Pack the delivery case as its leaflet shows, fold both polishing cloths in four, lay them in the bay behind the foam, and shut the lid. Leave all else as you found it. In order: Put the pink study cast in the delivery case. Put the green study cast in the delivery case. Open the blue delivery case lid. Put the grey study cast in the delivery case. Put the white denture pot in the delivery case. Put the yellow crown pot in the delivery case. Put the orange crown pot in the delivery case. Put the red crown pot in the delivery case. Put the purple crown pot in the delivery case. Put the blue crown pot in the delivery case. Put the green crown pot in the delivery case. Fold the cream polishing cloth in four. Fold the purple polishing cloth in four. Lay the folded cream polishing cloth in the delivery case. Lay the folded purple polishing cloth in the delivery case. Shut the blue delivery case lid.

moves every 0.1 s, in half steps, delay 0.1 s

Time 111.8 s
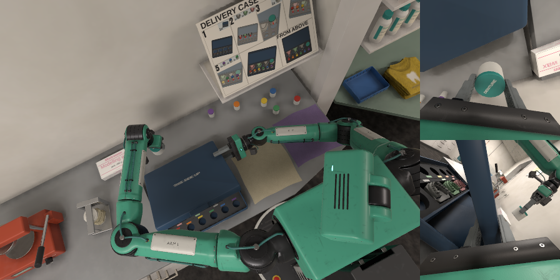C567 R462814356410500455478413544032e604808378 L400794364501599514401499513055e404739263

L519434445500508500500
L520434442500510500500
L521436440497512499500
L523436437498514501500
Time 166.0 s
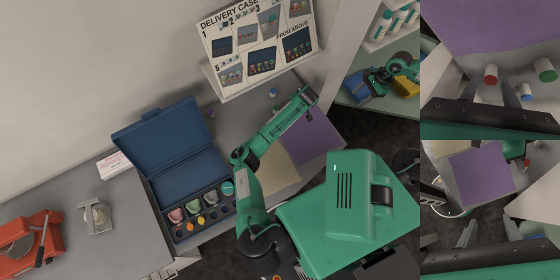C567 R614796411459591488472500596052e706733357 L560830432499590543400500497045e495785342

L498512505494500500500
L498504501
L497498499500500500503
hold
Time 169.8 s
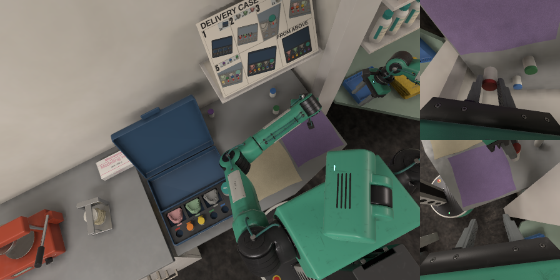C567 R614796411459591488472500596052e706733357 L559816418499585553400500499029e482788338

L470486451496508499500
L458486451494506500500e451500481
L445486451494506502500e442496478
L435488453496508501500e435498472
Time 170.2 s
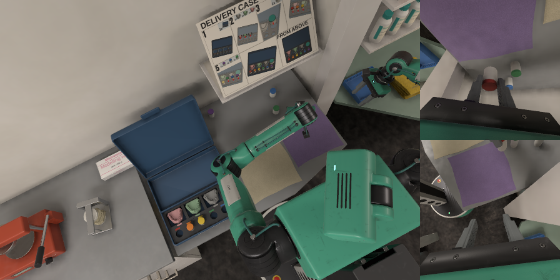C567 R614796411459591488472500596052e706733357 L553814409501586551400500503029e474788335

L427490455496508499500
L421490455494508500500
L415490455494506502500
L409492457496506501500
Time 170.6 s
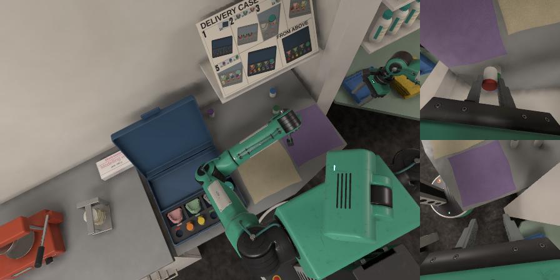C567 R614796411459591488472500596052e706733357 L535811398504588547400500510029e454788324

L405492459496508499500e418484442
L401492458494508500500
L400494456494506502500
L401496454496506501500
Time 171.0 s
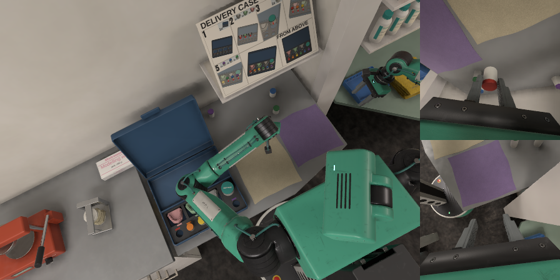C567 R614796411459591488472500596052e706733357 L517810390506589544401500515029e440786313

L403496453496508501500
L404496455496508499500
L406496454496506499500
L410498453496506501500e447464419
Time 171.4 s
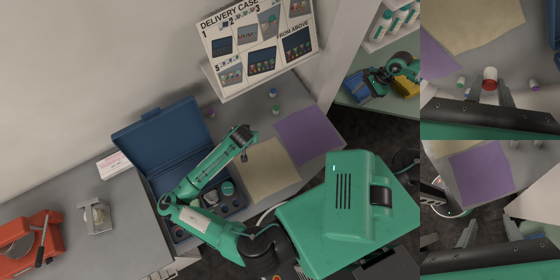C567 R614796411459591488472500596052e706733357 L495809380508591541402500520029e425781295

L415498451496508501500
L424498452496508501500
L455498469
L485498488498500501500
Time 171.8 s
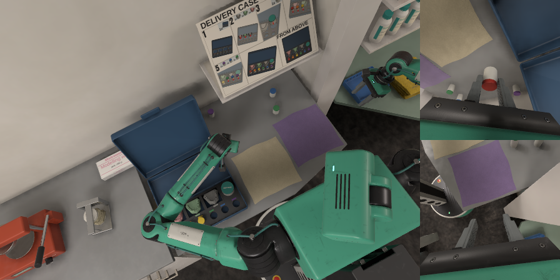C567 R614796411459591488472500596052e706733357 L476809370510592538403500526029e414773276

hold
hold
hold
hold
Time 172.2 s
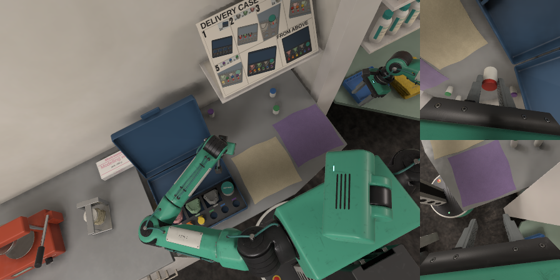C567 R614796411459591488472500596052e706733357 L474809369510592537403500526029e414773275

L472498474500502500500
L445500451497504499500
L437500439
L437500435498500501500
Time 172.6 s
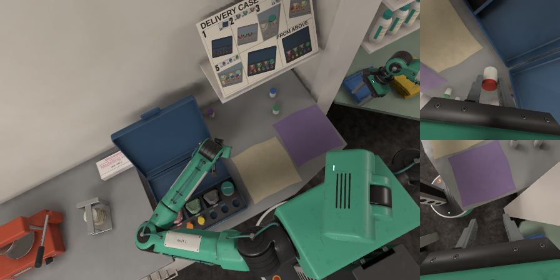C567 R614796411459591488472500596052e706733357 L467809362511593536404500528029e410768262

L438500431
L439500428
L438500426498498501500
L437500422
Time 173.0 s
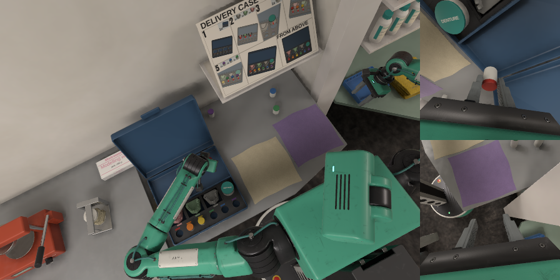C567 R614796411459591488472500596052e706733357 L453809347510593535404500527029e408756240

L438500418
L441500417
L445500415498498501500
L447502415
